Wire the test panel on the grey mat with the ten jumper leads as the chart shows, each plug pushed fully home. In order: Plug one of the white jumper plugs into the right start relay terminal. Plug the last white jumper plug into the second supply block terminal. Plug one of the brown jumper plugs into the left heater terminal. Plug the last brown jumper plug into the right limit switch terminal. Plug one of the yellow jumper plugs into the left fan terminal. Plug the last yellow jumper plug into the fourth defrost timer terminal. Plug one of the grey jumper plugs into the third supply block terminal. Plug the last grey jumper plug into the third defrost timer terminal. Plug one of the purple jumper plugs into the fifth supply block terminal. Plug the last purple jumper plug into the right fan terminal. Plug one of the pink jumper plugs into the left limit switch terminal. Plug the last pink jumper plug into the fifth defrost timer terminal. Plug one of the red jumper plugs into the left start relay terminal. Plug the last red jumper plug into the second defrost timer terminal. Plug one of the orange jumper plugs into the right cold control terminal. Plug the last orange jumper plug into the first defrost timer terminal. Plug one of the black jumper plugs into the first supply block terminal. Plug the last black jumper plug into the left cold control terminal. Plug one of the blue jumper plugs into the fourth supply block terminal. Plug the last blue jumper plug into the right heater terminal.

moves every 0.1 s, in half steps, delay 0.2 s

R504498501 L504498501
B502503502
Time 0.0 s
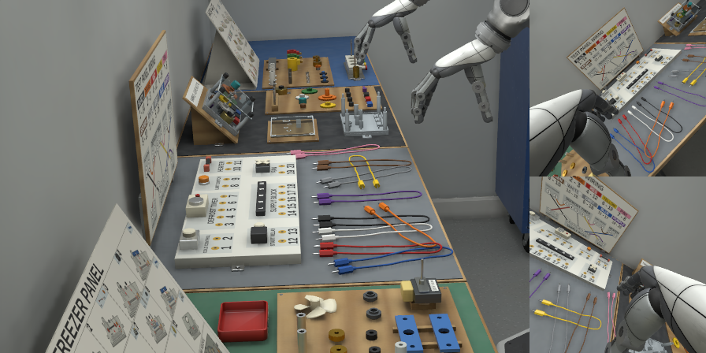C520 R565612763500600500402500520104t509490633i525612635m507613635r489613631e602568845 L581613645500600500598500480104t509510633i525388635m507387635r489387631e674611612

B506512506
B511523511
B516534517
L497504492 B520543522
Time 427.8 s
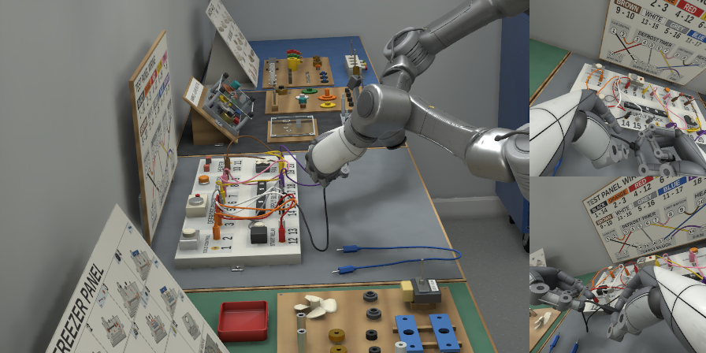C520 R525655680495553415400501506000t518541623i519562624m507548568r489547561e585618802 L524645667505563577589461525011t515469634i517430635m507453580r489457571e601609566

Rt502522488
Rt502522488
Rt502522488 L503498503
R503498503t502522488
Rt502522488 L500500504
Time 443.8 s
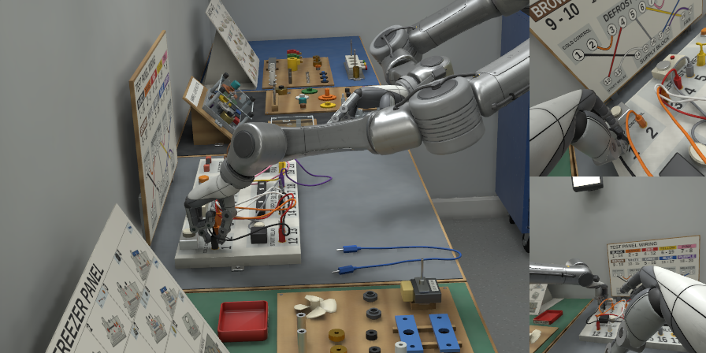C520 R540630675461564434409462516074t509490633i516612634m507547580r489544571e575614791 L466667641502600507596500473002t516462634i518436635m507453574r490455567e570598595

L508478518t500500501e492486503
L511466528i500501500
L512450535
L514436535
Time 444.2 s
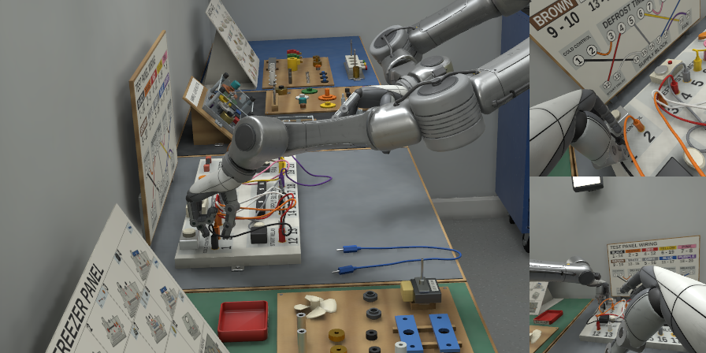C520 R540630674461564434409462516074t509490633i516612634m507547580r489544571e575614791 L467664643502600507596500473012t515469635i516429636m507453580r489456572e570596594

L511424521
L503420508
L502428501
L504444501
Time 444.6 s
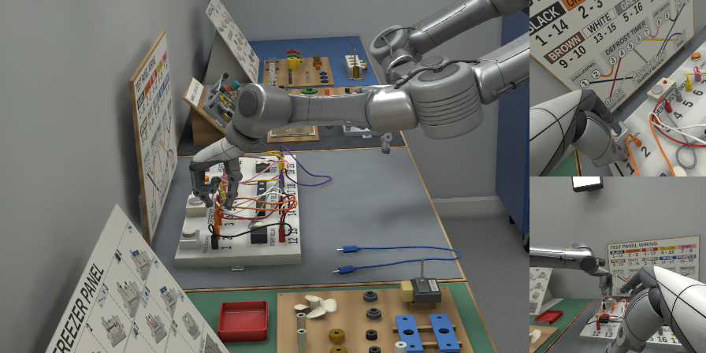C520 R540630675461564434409462516074t509490633i516612634m507547580r489544571e575614791 L469652649501600507596501473011t515469635i516430635m507453580r489456572e569591592

L502468501
hold
hold
hold
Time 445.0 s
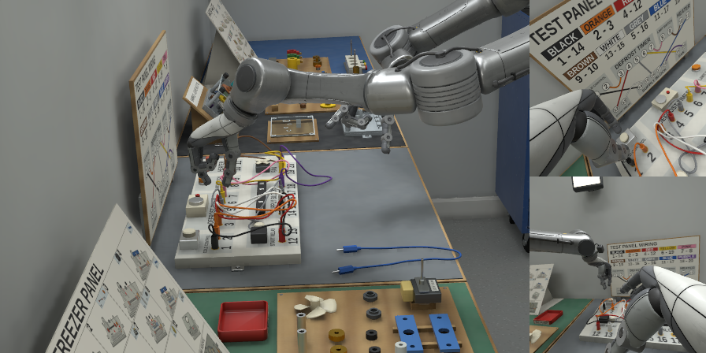C520 R540630675461564434409462516074t509490633i516612634m507547580r489544571e575614791 L469640649502600508596501473011t515469635i516430635m507453580r489456572e568585590

Li500499500
Lt499506501i499492502
Lt497520502i499477503
Lt495532500i500467500
Lt495533497i501469496
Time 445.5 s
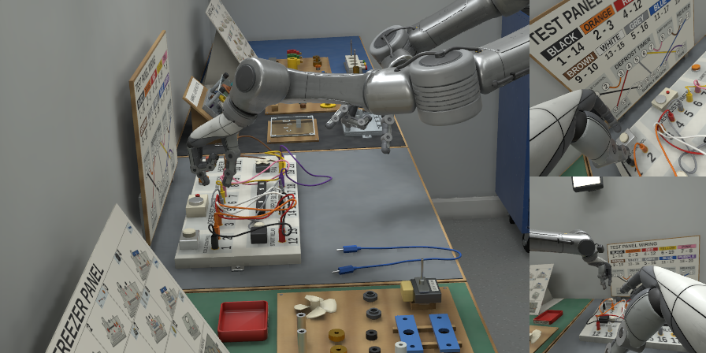C520 R540630675461564434409462516074t509490633i516612634m507547580r489544571e575614791 L469640649502600508596500473018t515472635i516424637m507453580r489456572e568585590

Lt497522496
hold
hold
Lt500501500
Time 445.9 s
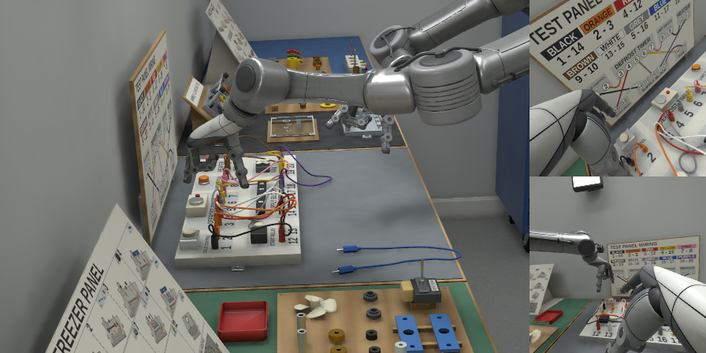C520 R540630675461564434409462516074t509490633i516612634m507547580r489544571e575614791 L469641649502600508596500473071t509508633i516389634m507453580r489456572e568585590

hold
hold
hold
hold
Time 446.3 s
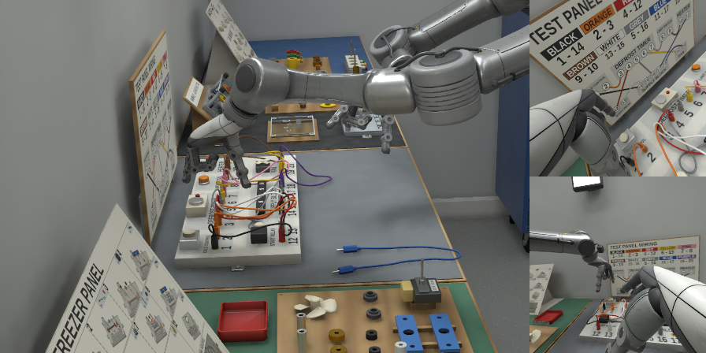C520 R540630675461564434409462516074t509490633i516612634m507547580r489544571e575614791 L469641649502600508596500473074t509510633i516388634m507453580r489456572e568585590

hold
Rt501504501i500498501 L515488501500506500500t500498501i500507502
Rt501508501i500495501 L529480498502512501500t501495501i500511502
Rt502510501i500492501 L550488493504524500500t501492501i500513501e518484464
Rt502510500i500491500 L568506490505536498500t502491500i500511499
Rt502509500i500490500 L580520488506546496500t502490500i500510496
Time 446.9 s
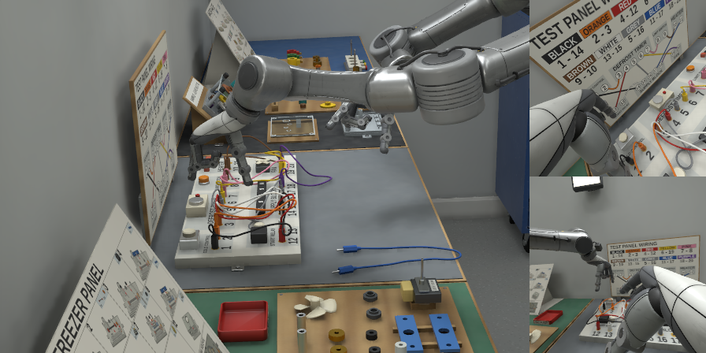C520 R540630675461564434409462516068t509494634i516609635m507547580r489544571e575614791 L472639649502600508595501469067t509507634i516395636m507453580r489456572e570584587

Rt502509500i500490500 L588530489507552494500t502491499i500509493
Rt502510500i500490500 L590536489507554492500t502491496i500509491
Rt502510500i500490500 L588540489505554491500t502491492i500509492
Rt502509500i500490500 L587542491505554491500t502490490i500509495
